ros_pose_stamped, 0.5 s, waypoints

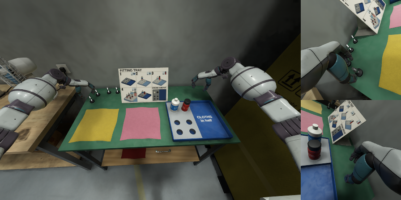R 793 -437 159, 0 1 -100, 61 79 0, 61, tips 21 17 153, 30 99 155, 6 99 155. L 825 502 95, 0 0 -100, -71 70 0, 58, tips 21 -19 153, 34 -97 154, 10 -97 154. Base. Head -3 46. Camera 162 -4 681, 70 -3 -72, -5 -100 0
right_pose: {position: {x: 0.7934, y: -0.4374, z: 0.1591}, orientation: {x: -0.325, y: -0.946, z: -0.002, w: 0.002}}
right_gripper: {position: 0.0612}
right_thumb: {thumb_x: 0.0213, thumb_y: 0.0173, thumb_z: 0.1533}
right_index: {index_x: 0.0298, index_y: 0.0991, index_z: 0.1547}
right_middle: {middle_x: 0.0059, middle_y: 0.0988, middle_z: 0.1545}
left_pose: {position: {x: 0.8252, y: 0.5024, z: 0.0953}, orientation: {x: 0.385, y: -0.923, z: 0.000, w: 0.002}}
left_gripper: {position: 0.0580}
left_thumb: {thumb_x: 0.0215, thumb_y: -0.0188, thumb_z: 0.1532}
left_index: {index_x: 0.0340, index_y: -0.0973, index_z: 0.1544}
left_middle: {middle_x: 0.0095, middle_y: -0.0971, middle_z: 0.1543}
base: {forward: 0.0000, left: 0.0000, turn_left: 0.000}
head: {pan: -0.048, tilt: 0.800}

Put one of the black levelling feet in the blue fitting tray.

right_pose: {position: {x: 0.7936, y: -0.4371, z: 0.1588}, orientation: {x: -0.325, y: -0.946, z: -0.002, w: 0.002}}
right_gripper: {position: 0.0610}
right_thumb: {thumb_x: 0.0215, thumb_y: 0.0176, thumb_z: 0.1533}
right_index: {index_x: 0.0298, index_y: 0.0989, index_z: 0.1547}
right_middle: {middle_x: 0.0059, middle_y: 0.0984, middle_z: 0.1545}
left_pose: {position: {x: 0.8254, y: 0.5020, z: 0.0511}, orientation: {x: 0.381, y: -0.925, z: -0.004, w: 0.001}}
left_gripper: {position: 0.0206}
left_thumb: {thumb_x: 0.0216, thumb_y: -0.0377, thumb_z: 0.1532}
left_index: {index_x: 0.0340, index_y: -0.0760, index_z: 0.1545}
left_middle: {middle_x: 0.0095, middle_y: -0.0758, middle_z: 0.1544}
base: {forward: 0.0000, left: 0.0002, turn_left: 0.000}
head: {pan: -0.049, tilt: 0.800}
